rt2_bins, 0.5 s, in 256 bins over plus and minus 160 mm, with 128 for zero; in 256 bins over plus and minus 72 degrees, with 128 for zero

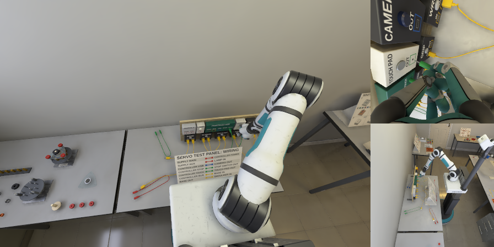R 520 -312 982, 38 -5 -92, -69 65 -32, 17, tips 0 32 85, 6 -3 144, -5 -10 125, -5 4 144, 18 6 102. Base. Camera 16 174 1875, 59 -9 -80, -14 -99 0

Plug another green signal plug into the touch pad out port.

0 136 128 127 129 132 132 218 128 128 128 128 128 128 128 128 128 128 128 128 128 128 128 128 128 128
